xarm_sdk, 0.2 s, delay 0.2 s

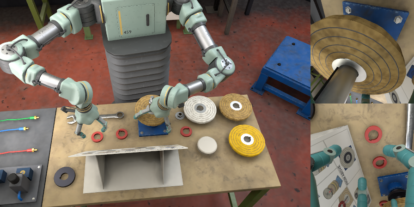R 459 -264 948, 0 0 -100, -63 77 0, 78, tips 0 -47 147, 41 23 146, -40 23 147. L 414 15 904, -34 -20 -92, 80 45 -39, 142, tips 0 100 134, 86 -41 137, -82 -38 140. Base. Camera 1102 -131 1936, -58 13 -80, 21 98 0
right.set_servo_cartesian([458.6, -264.1, 948.3, 179.9, 0.2, -140.7])
right.set_gripper_position(465)
right.move_thumb(0.0, -47.1, 146.7)
right.move_index(40.6, 23.5, 146.4)
right.move_middle(-40.4, 23.4, 146.8)
left.set_servo_cartesian([413.9, 15.5, 903.5, -157.0, 0.2, 119.7])
left.set_gripper_position(850)
left.move_thumb(0.0, 100.2, 134.5)
left.move_index(86.1, -41.4, 137.1)
left.move_middle(-82.0, -37.7, 139.7)
base.move(0.0, 0.0, 0.0)

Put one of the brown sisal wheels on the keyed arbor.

right.set_servo_cartesian([458.8, -264.1, 948.3, 179.9, 0.1, -140.7])
right.set_gripper_position(467)
right.move_thumb(0.0, -46.5, 146.7)
right.move_index(40.9, 23.8, 146.4)
right.move_middle(-40.4, 23.6, 146.1)
left.set_servo_cartesian([415.4, 16.7, 869.0, -157.1, 0.2, 119.7])
left.move_thumb(0.0, 100.1, 134.5)
left.move_index(66.7, -36.1, 145.6)
left.move_middle(-62.8, -33.7, 146.8)
base.move(0.0, 0.1, 0.0)
